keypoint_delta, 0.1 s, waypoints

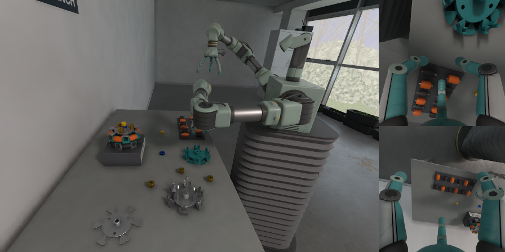R 144 150 1253, 0 100 1, -20 1 -98, 142, tips 0 -82 147, 71 41 147, -71 41 147. L 79 434 917, 0 100 -1, -57 0 -82, 62, tips 0 39 147, 34 -20 147, -33 -20 147. Base. Camera 513, 3 41 91, 100 -7 0

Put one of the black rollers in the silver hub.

R500500501500501498500499498 L510515570547500490453500510t500500500i500500500m500500500 B500500500
